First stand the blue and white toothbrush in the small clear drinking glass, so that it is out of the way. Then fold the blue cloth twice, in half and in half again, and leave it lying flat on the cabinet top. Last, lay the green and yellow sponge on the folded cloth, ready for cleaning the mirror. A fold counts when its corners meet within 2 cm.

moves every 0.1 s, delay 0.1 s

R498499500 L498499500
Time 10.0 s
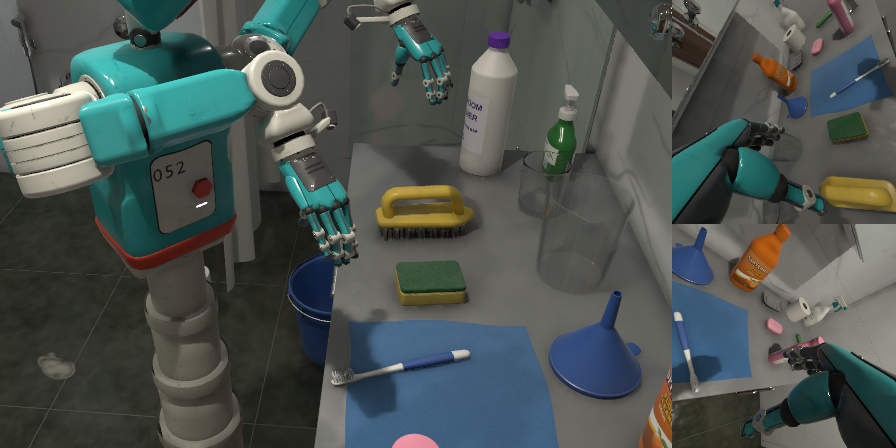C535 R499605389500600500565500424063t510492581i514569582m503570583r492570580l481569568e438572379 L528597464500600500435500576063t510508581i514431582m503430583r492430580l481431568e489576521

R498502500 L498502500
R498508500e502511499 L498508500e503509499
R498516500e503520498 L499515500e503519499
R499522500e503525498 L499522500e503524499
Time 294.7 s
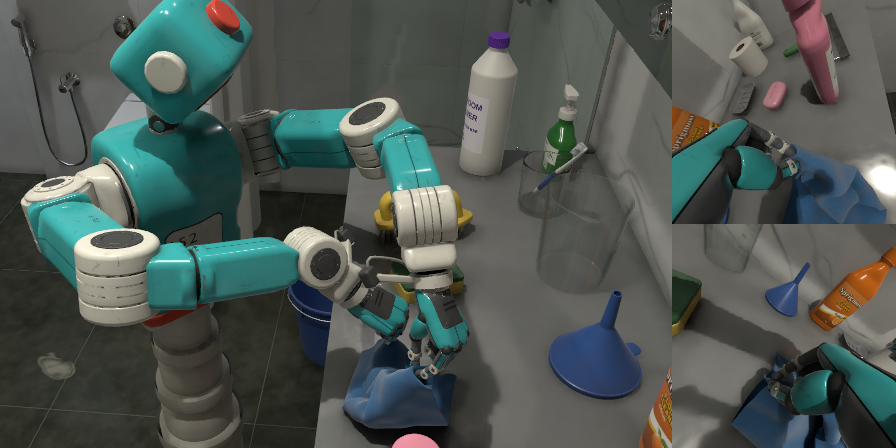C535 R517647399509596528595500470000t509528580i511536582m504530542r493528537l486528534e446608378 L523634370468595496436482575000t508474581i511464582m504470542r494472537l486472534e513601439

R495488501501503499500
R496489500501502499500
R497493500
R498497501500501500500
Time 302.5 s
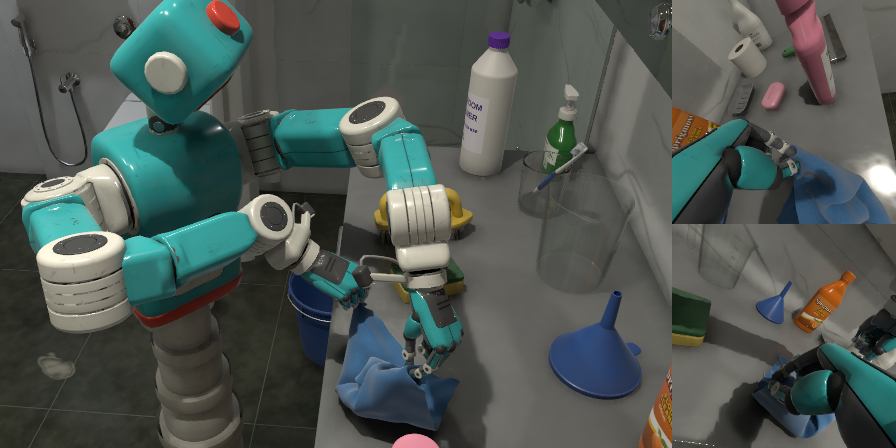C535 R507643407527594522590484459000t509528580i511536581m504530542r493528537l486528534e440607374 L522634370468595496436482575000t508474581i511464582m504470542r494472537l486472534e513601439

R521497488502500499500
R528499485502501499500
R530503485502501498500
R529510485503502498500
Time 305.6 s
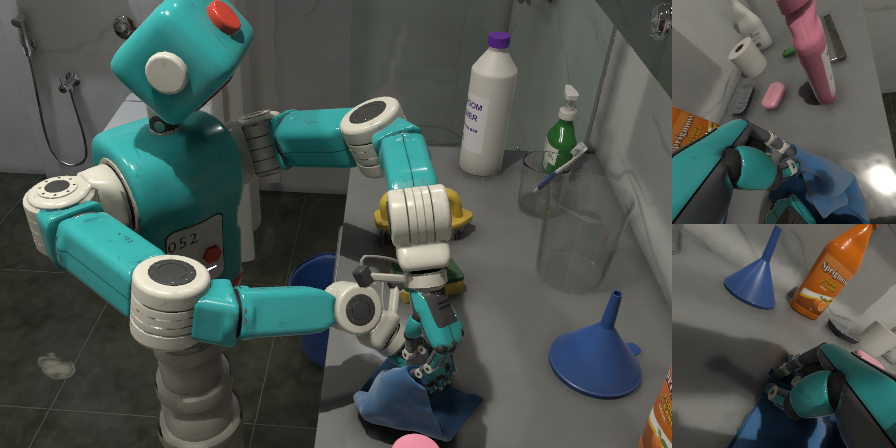C535 R534662393531592526584487447004t510521581i510541582m504528546r493527541l486526537e455622384 L522634370468595496436482575000t508474581i511464582m504470542r494472537l486472534e513601439

R501500499t500492500r500499502l500500502
R500500499t500494500i500504500m500500501
R498499501t500495500
R495494502e500501499
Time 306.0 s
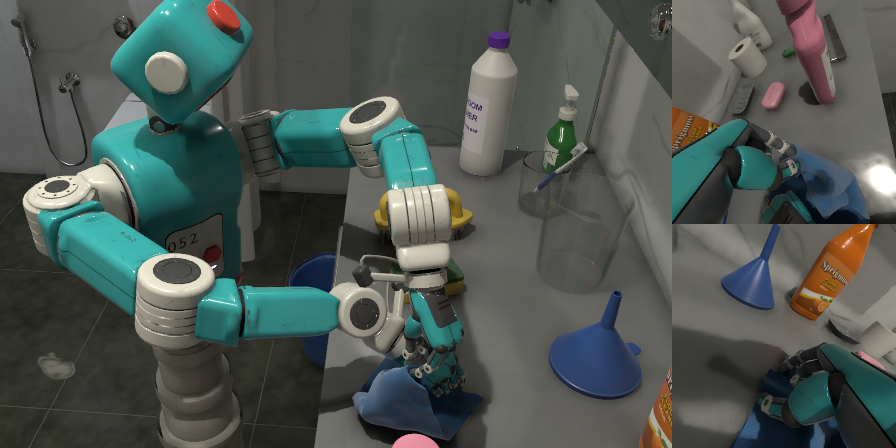C535 R535662392531592526584487447017t510513582i510550583m504529548r493526543l486526539e456623385 L522634370468595496436482575000t508474581i511464582m504470542r494472537l486472534e513601439

R492487504500501500500e495500495
R485484507501502499500t499500500e491494490
R479484510502502499500t500501500
R478487511502502499500t500502500
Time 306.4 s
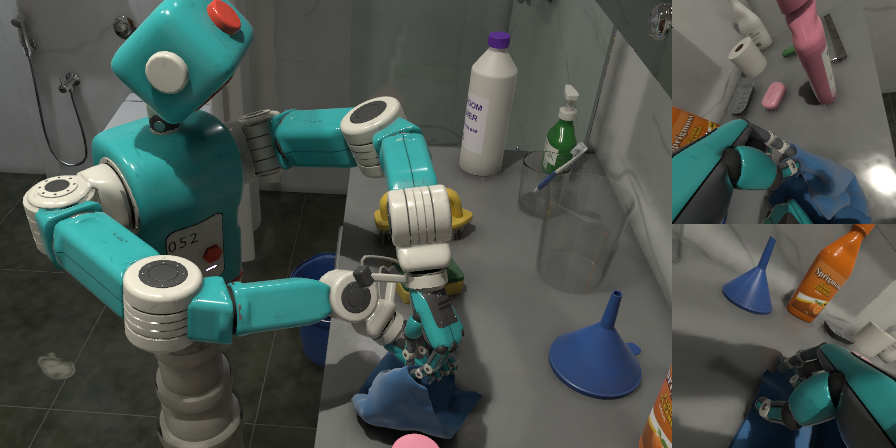C535 R532657394532591526583487445020t510510582i510550583m504529549r493526543l486526539e454621382 L522634370468595496436482575000t508474581i511464582m504470542r494472537l486472534e514601439

R481492510502502499500
R488496506
hold
hold
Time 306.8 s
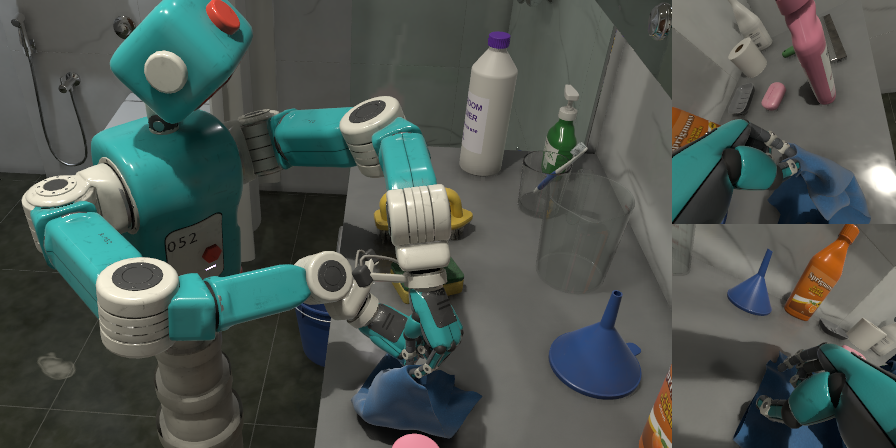C535 R526654397533590527581487443018t510511582i510550583m504529549r493526543l486526539e449619378 L522634370468595496436482575000t508474581i511464582m504470542r494472537l486472534e514601439

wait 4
R499500501
hold
hold
hold
R507502497500499502500t500502500i500498500
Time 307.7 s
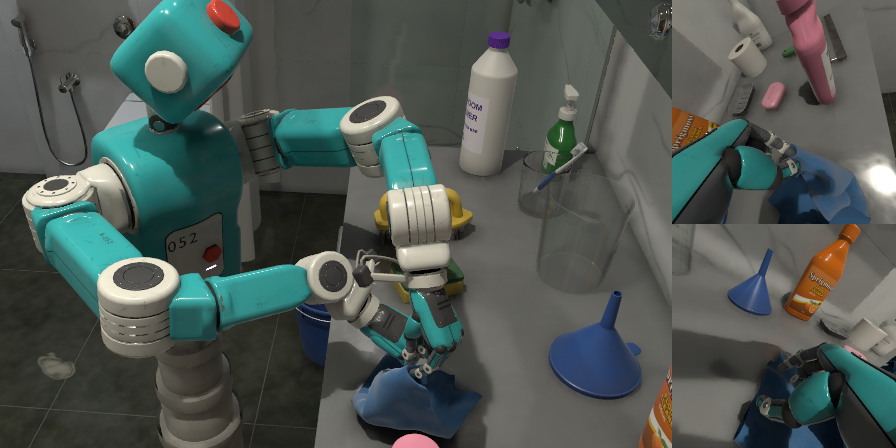C535 R526654397533590527581487443018t510511582i510550583m504529549r493526543l486526539e449619378 L522634370468595496436482575000t508474581i511464582m504470542r494472537l486472534e514601439

R515505494500498504500t501508499i501492499m500500499r500501499l500500499
R517507494500498505500t500502500i500498500m500500501r500501500l501500500
R513507496500499504500t500507499i500494499m499500500l500500499
R507509497500499502500t500501500i500499500m500500501r500500501l500500501
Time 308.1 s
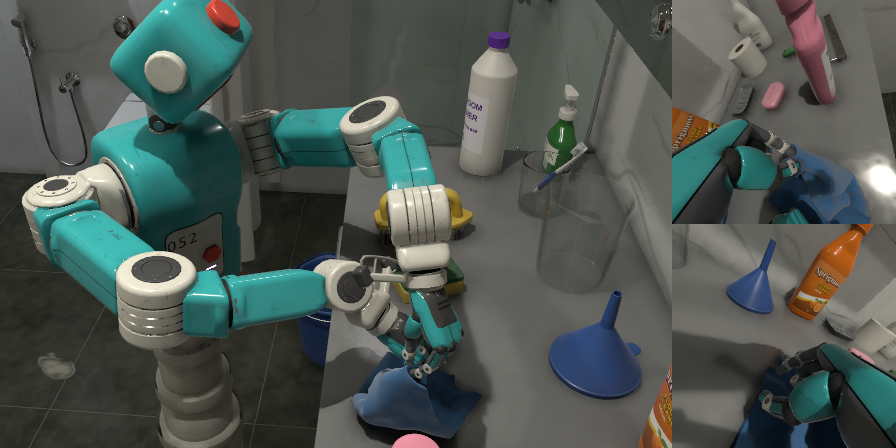C535 R531656395528592528583492445011t511516582i511545582m504529548r493527543l486526539e454619382 L522634370468595496436482575000t508474581i511464582m504470542r494472537l486472534e513601439

R502510499t500507499i500493499m500500499r500500499l500500499
R500510499t500497501i500503501m500500501r500499500l500500501e502513504
R499509500e504513504
Rm500500501r500500501e503508503
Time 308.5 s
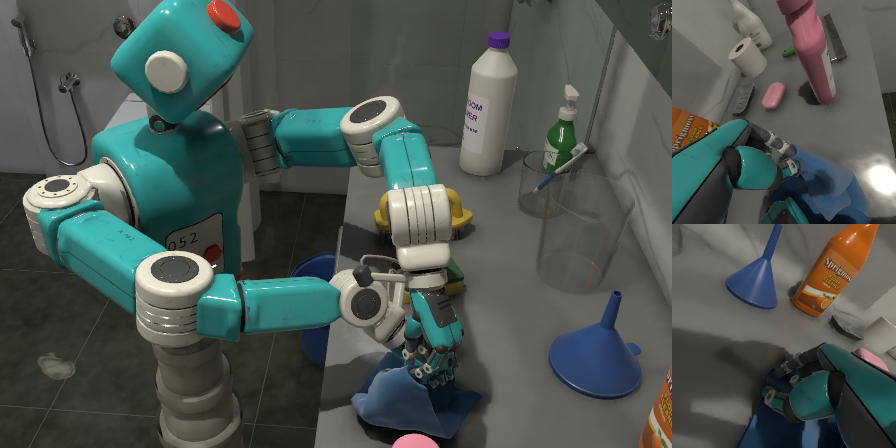C535 R534660394526592528584493446006t510520581i510542582m504528548r494527543l486526539e456623385 L522634370468595496436482575000t508474581i511464582m504470542r494472537l486472534e514601439

R498501501
hold
hold
R497499501t500502500i500498500
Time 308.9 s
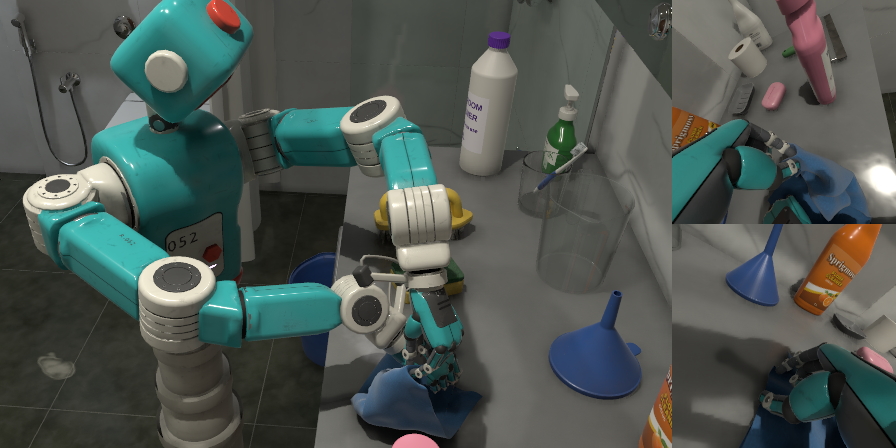C535 R534662394526592528584493446012t510515582i510547583m504528549r494527544l486526540e457625386 L522634370468595496436482575000t508474581i511464582m504470542r494472537l486472534e514601439

Rt500508499i500493499m500500499r500500499l500500499
Rt501513497i501488497m500500498r500500498l500500498
Rt501516495i502486495l501500498
Rt499499501i499501501m500500501r500500501l501500500
R497500501t499498501i499502501m500500501r500500501l500500501e501505501
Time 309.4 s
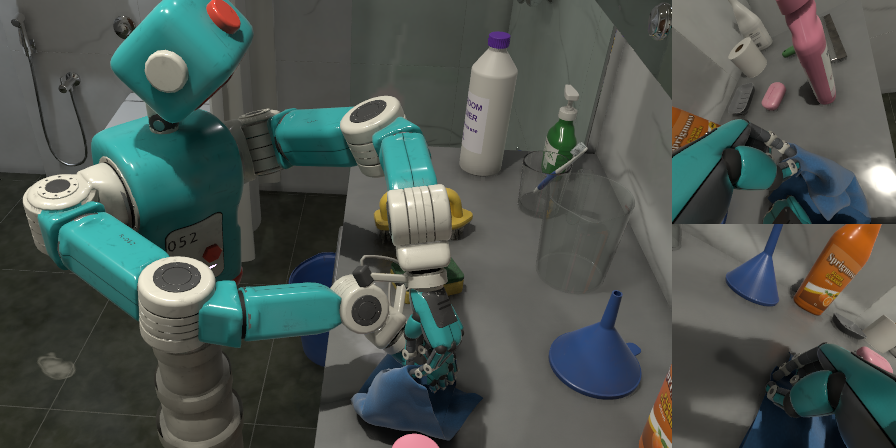C535 R534662394526592528584493446000t511527580i511535580m504528548r494527542l486526538e457625386 L522634370468595496436482575000t508474581i511464582m504470542r494472537l486472534e514601439

Rt500504499i500496499m500500499r500500499l500500499e500505501
Rt501511495i502488495m500500498
R497499501t500496501i500503501m500500501r500500501l500500501
Ri499506502l500500501
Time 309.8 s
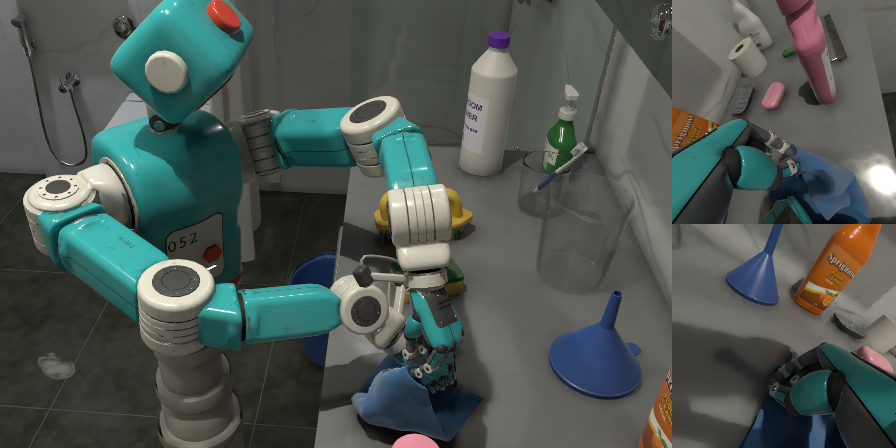C535 R534662394526592528584493446000t510528580i511534581m504528547r494527542l486526538e456626386 L522634370468595496436482575000t508474581i511464582m504470542r494472537l486472534e514601439

Rt500499502i500501502
hold
Rt500504500i500496500
Rt500505500i500495499
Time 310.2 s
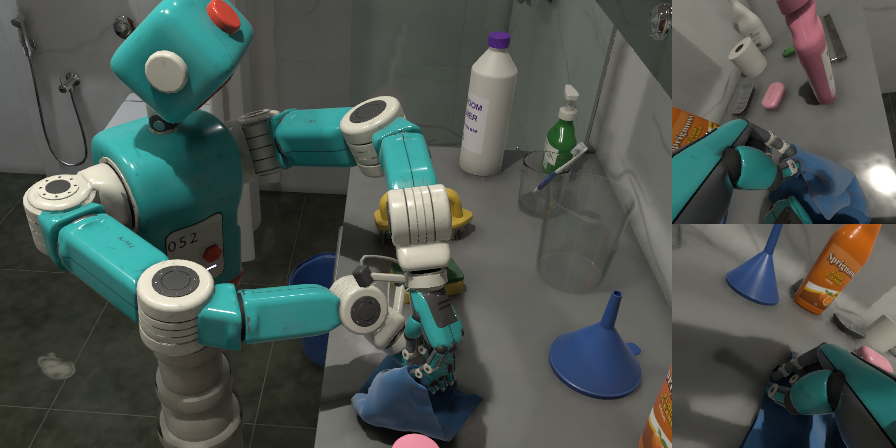C535 R534662394526592528584493446000t510525582i511537583m504528549r494526544l486526539e456626385 L522634370468595496436482575000t508474581i511464582m504470542r494472537l486472534e514601439

Rt500505500
Rt500505500i501496499
Rt500506499
Ri501496499
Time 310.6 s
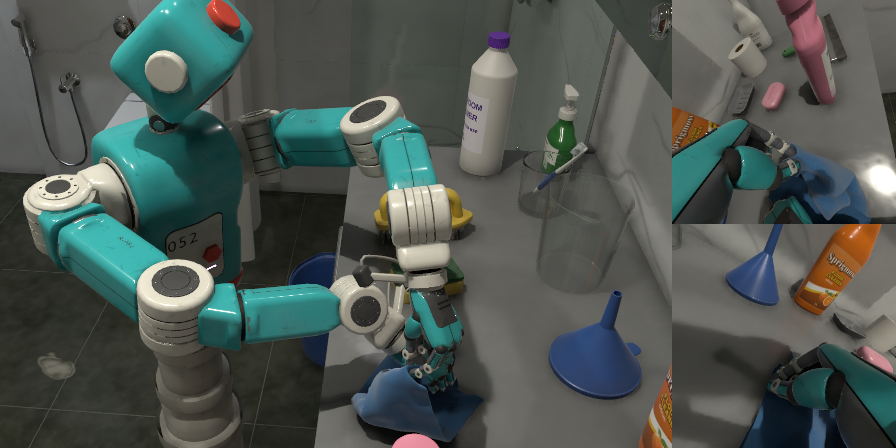C535 R534662394526592528584493446000t510528583i511535583m504528549r494527544l486526539e456626385 L522634370468595496436482575000t508474581i511464582m504470542r494472537l486472534e514601439

hold
R497499501i500498499
R496499501t501511496i501492497m500500499r500500499
Rt502517493i502487494m500500498r500500498l500500499
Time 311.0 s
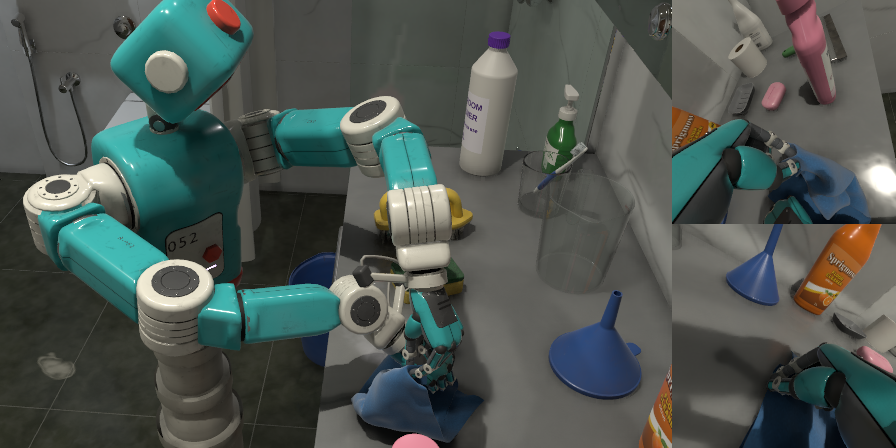C535 R534662394526592528584493446000t510529583i511536583m504529549r494527544l486526539e456626385 L522634370468595496436482575000t508474581i511464582m504470542r494472537l486472534e514601439

Rt502518492i503484493l501500498
Rm500500498r500500498
Rm500500498r500500498l501500498
Rm500500498r500500498
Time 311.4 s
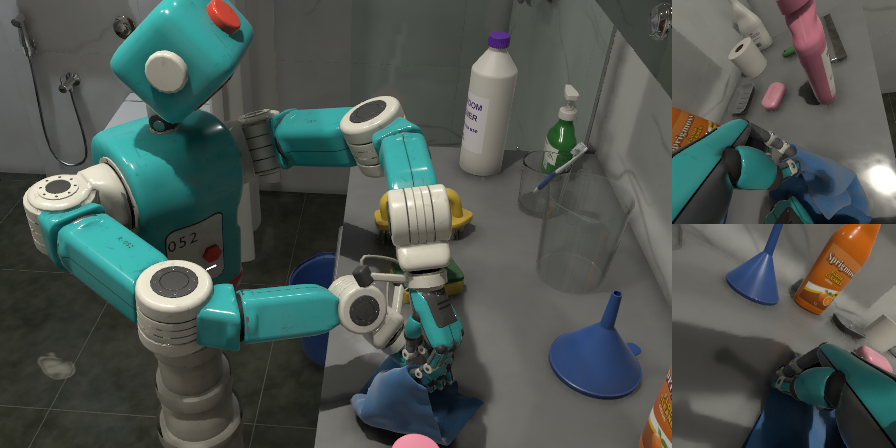C535 R534662394526592528584493446000t506532581i511533583m504530547r494526541l487526537e456625385 L522634370468595496436482575000t508474581i511464582m504470542r494472537l486472534e514601439

Rm500500498r500500498l500500498
Rm500500498r500500498
Rm500500498
Rm500500498r500500498l500501499
Rr500501499
Rm500500498
hold
Rm500500498r499501499
Rl500501499
Rt506514494
hold
Rr500501500
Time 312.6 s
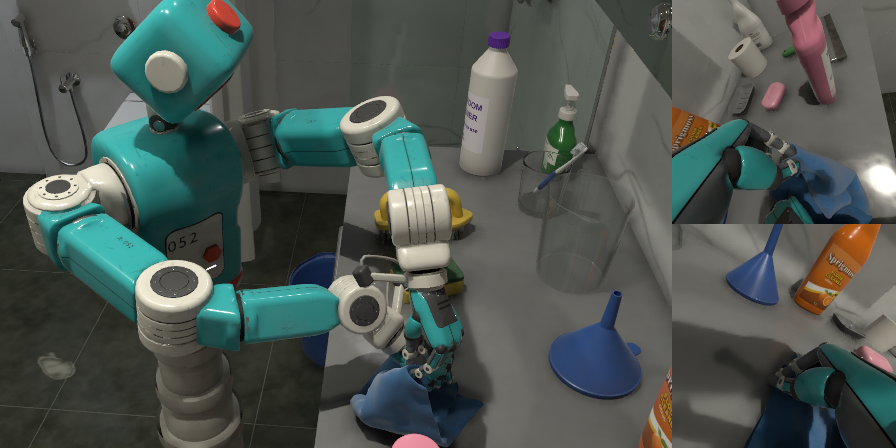C535 R534662394526592528584493446000t505533581i511532582m504531544r493529537l486528533e456625385 L522634370468595496436482575000t508474581i511464582m504470542r494472537l486472534e514601439

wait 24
R497493501i502489494
R495487500500500501500t505506498i501495497m500499500r500500501l500499501
R492485500t504491501i499508500m500498503r500499502l500499502
R489488500t504481501i498517501m500499503r500499503l501499505
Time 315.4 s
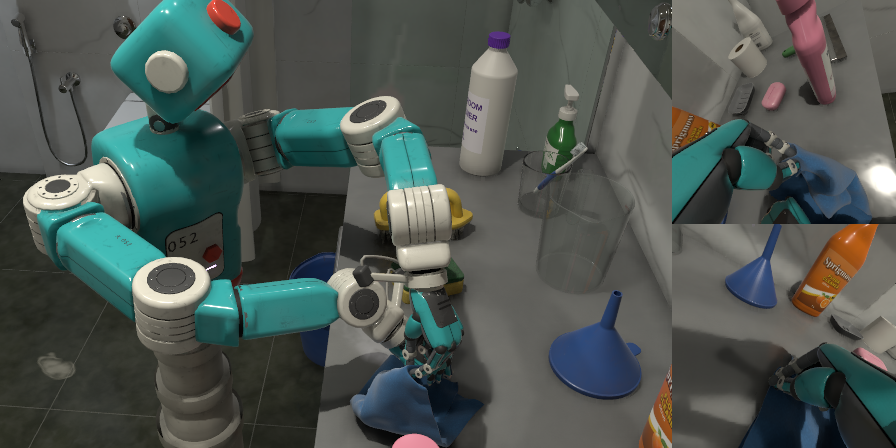C535 R533659394525593528584494446000t505533581i512532582m504531544r493529538l486527534e456624385 L522634370468595496436482575000t508474581i511464582m504470542r494472537l486472534e514601439

R491493501t504481501i498516501m500498504r500498505l500499503
R495497501i499511501m500499503r500499504
Rt501494500l500500501
hold
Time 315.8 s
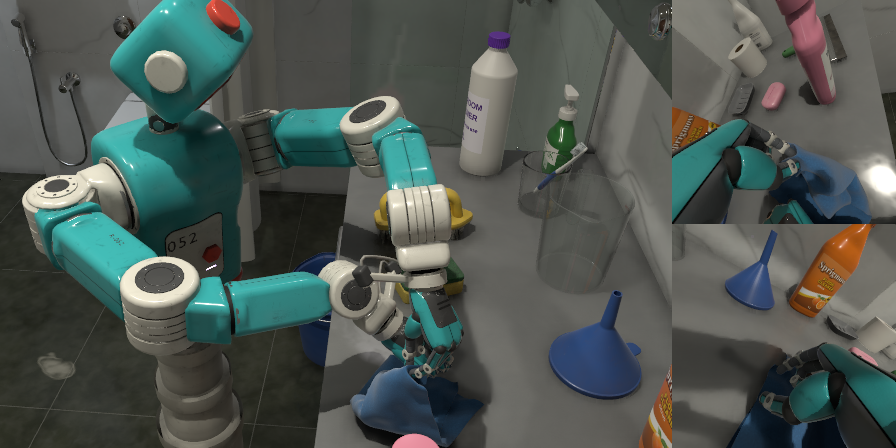C535 R531656393525593528584494446014t509514582i510548583m504529549r493527543l486526537e454622382 L522634370468595496436482575000t508474581i511464582m504470542r494472537l486472534e514601439

R499500500500501500500t501501500i500499500r500500501
R501503497499503500500l500500501
R503507494499505501500
R503508493500505501500t500501500i500499500
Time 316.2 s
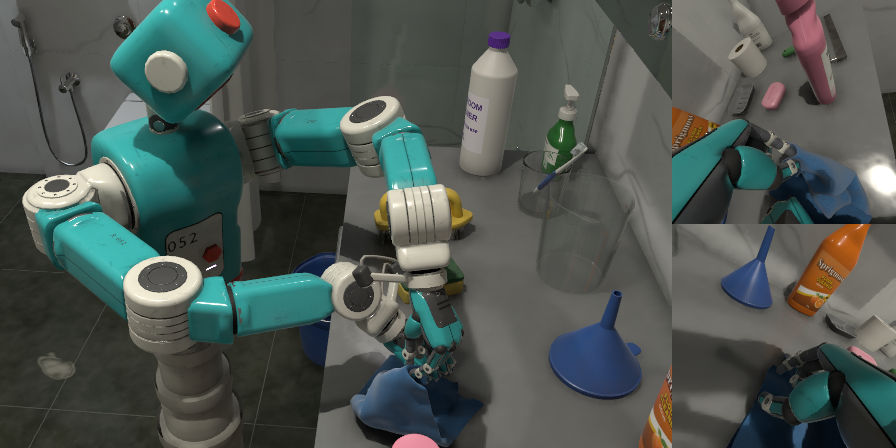C535 R532657392525593527582494443014t510514582i510548583m504529549r493527544l486526539e454622383 L522634370468595496436482575000t508474581i511464582m504470542r494472537l486472534e514601439

R502507495500503501500
R500507498
R498507499
R497505500
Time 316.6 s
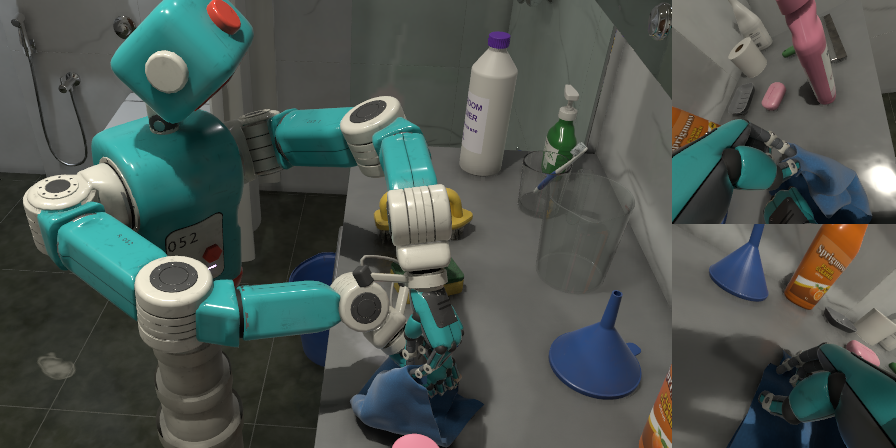C535 R534660390525593526580495440013t510515582i510547583m504529549r493527544l486526539e456624385 L522634370468595496436482575000t508474581i511464582m504470542r494472537l486472534e514601439

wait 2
Rt500501500i500498500
Rt500506499i500494499m500500499
Rt500512497i501488497m500500498r500500498l501500499
Rt501515495i502486495l501500498
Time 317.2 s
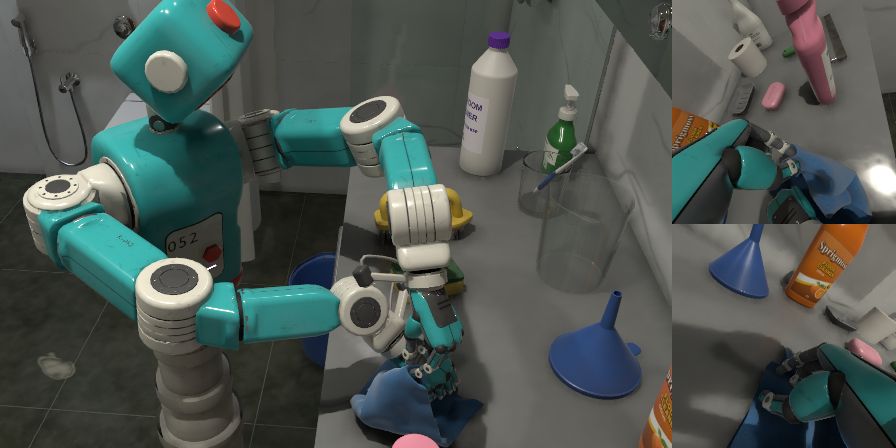C535 R533662390525593526580495440010t510517582i510545583m504529549r493527544l486526539e456625385 L522634370468595496436482575000t508474581i511464582m504470542r494472537l486472534e514601439

Ri502489496m500500498
Rt501507498i501494498m500500498r500500498l500500498
Rm500500498
Rm500500498r500500498l500500498
Rt501506498i501494498m500500498r500500498
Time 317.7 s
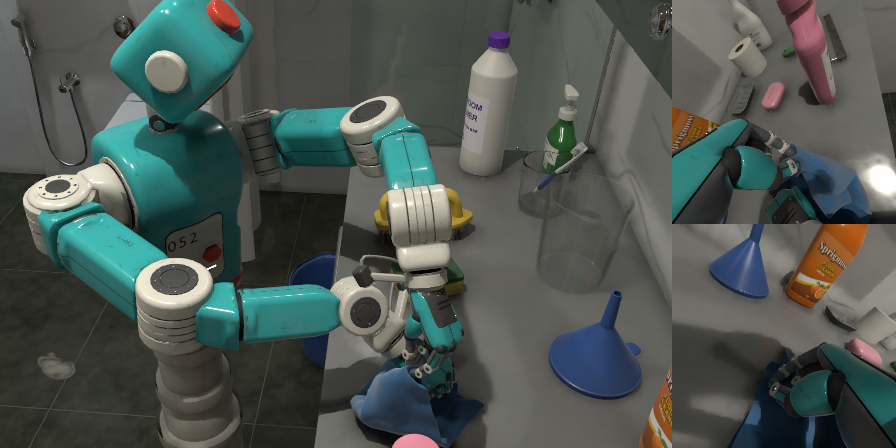C535 R533662390525593526580495440000t511528579i511534580m504529545r493527540l486526535e456625385 L522634370468595496436482575000t508474581i511464582m504470542r494472537l486472534e514601439

Rm500500498
Rm500500498r500500498l500501499
Rm500500498
Rt501507497i501493497r500501499
R497498501m500501499r500501499l500501499
R496494503
R495490504r500501499
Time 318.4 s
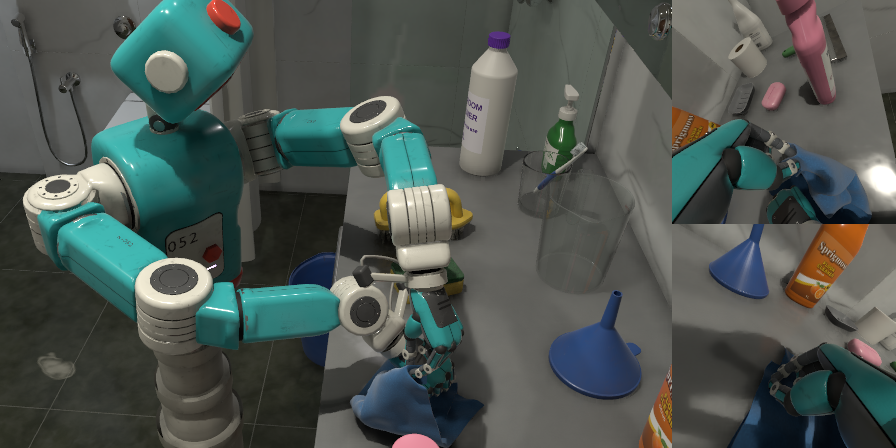C535 R533661390525593526580495440000t511528580i512534581m504529542r493527538l486528534e456625385 L522634370468595496436482575000t508474581i511464582m504470542r494472537l486472534e514601439

R494487504
R498500501t499498502i499502502m500499507r500499506l501498506
hold
Rt499499502i499500502
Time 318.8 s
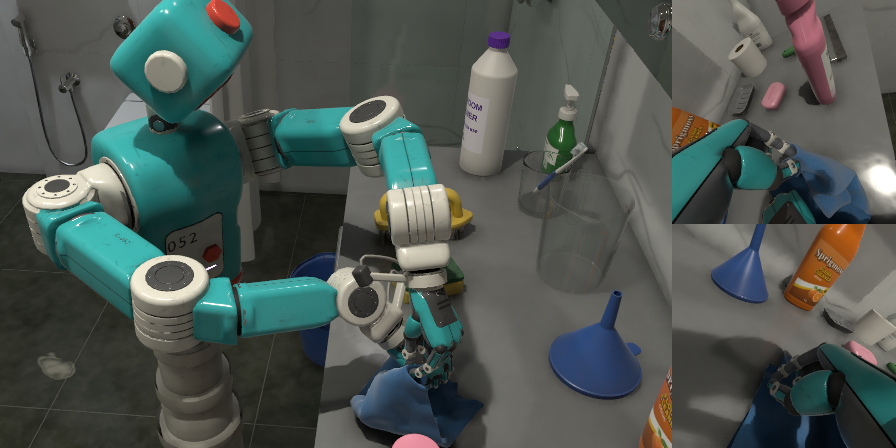C535 R533660391525593526580495440000t510527581i511535582m504529545r494527540l486526536e456623384 L522634370468595496436482575000t508474581i511464582m504470542r494472537l486472534e514601439

Rt500502501i500497500r500500502
Rt500503501m500500501
Rt501504499i501496498
R497500500t500501499i500499499
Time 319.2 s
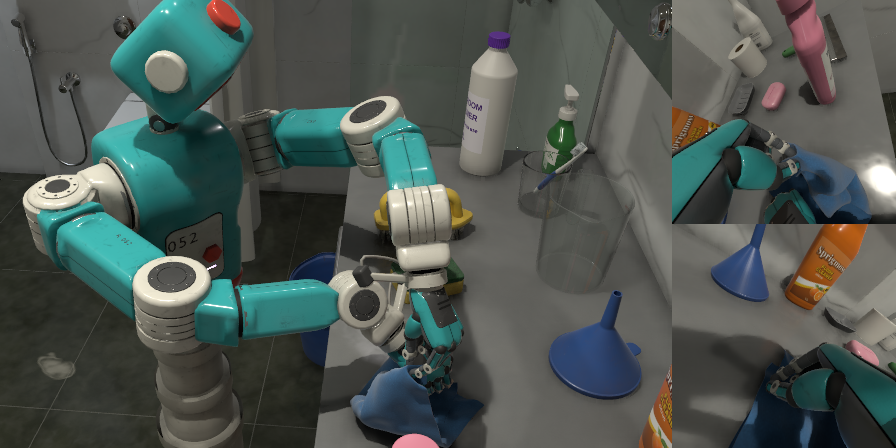C535 R533660391525593526580495440000t510527583i511535583m504529549r494527543l486526539e456624385 L522634370468595496436482575000t508474581i511464582m504470542r494472537l486472534e514601439

R496501499t500493500i499507501
R496503499t500486500i499513501
R497505500t500486500i499514500
R498504501
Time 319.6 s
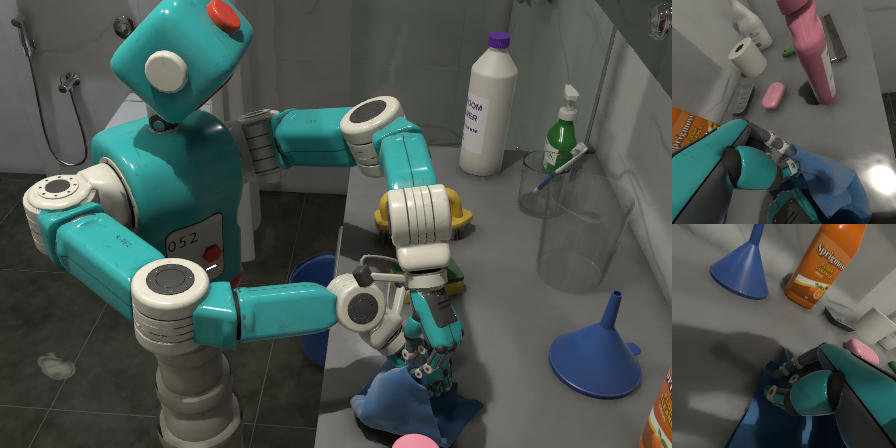C535 R533661390525593526580495440007t510519583i510543584m504529549r494527543l486526539e456624384 L522634370468595496436482575000t508474581i511464582m504470542r494472537l486472534e514601439

hold
hold
Rt500501500i500498500
Rt500506499i500495499
Rt501512498i501490498m500500498r500500499l500500499
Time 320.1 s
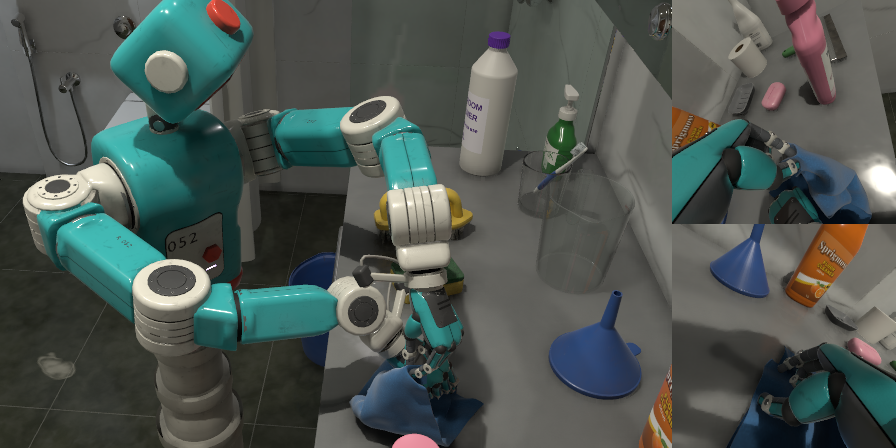C535 R533662390525593526580495440016t510514582i510549583m504529549r494527543l486526539e456625385 L522634370468595496436482575000t508474581i511464582m504470542r494472537l486472534e514601439

R498500501t501516496i502487497r500500498l500500498
Rt501513496i502489497m500500498
Rt500509497i501492498m500500498r500500498
Rt500506498m500500498r500500498l500500498
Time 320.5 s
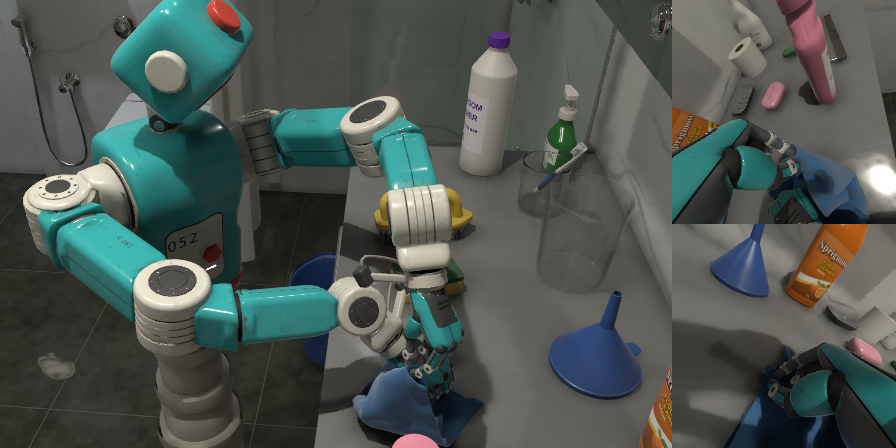C535 R533662390525593526580495440000t511527579i512538580m504529547r494527542l486526538e456625385 L522634370468595496436482575000t508474581i511464582m504470542r494472537l486472534e514601439

Ri500494498m500500498
Rt501508498i501493498m500500498r500500498
Rm500500498l500500498
Rt501508497m500500498r500500498
Rt500509496i501491496m500500498
Rr500501499l500501499
Rt501509496m500501499
hold
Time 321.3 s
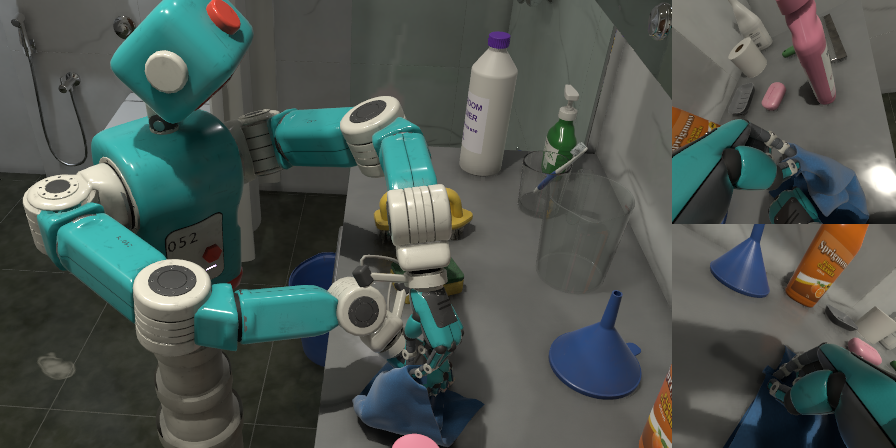C535 R533662390525593526580495440000t510528580i511538581m504529542r494527538l486527534e456625385 L522634370468595496436482575000t508474581i511464582m504470542r494472537l486472534e514601439

Rm500501499r500501499l500501500
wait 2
R497498501
R498495501
R497492501
R496491501
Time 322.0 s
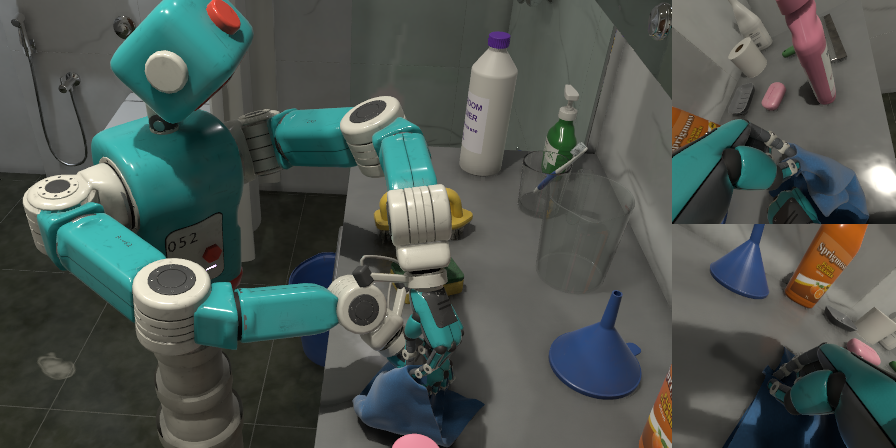C535 R533661390525593526580495440000t510528580i511538581m504530541r494528537l486528534e456624385 L522634370468595496436482575000t508474581i511464582m504470542r494472537l486472534e514601439

R495490502
R495490503
R496493503
hold
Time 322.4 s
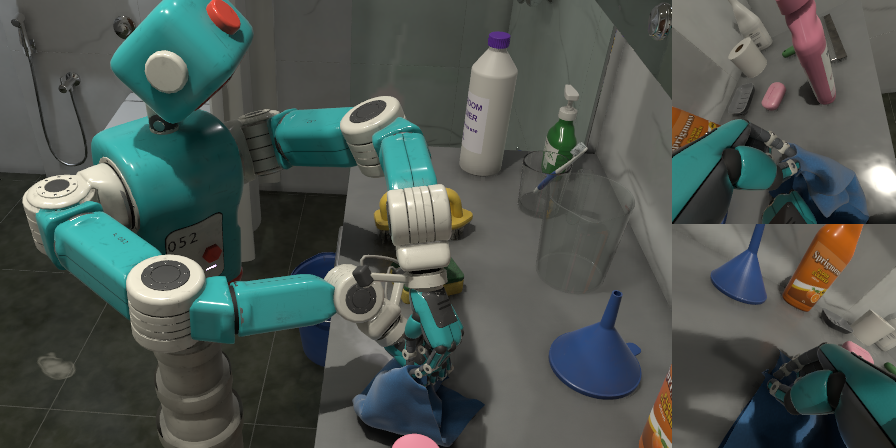C535 R532657391525593526580495440000t511528580i511538581m504530541r494528537l486528534e455622384 L522634370468595496436482575000t508474581i511464582m504470542r494472537l486472534e514601439

hold
hold
hold
hold
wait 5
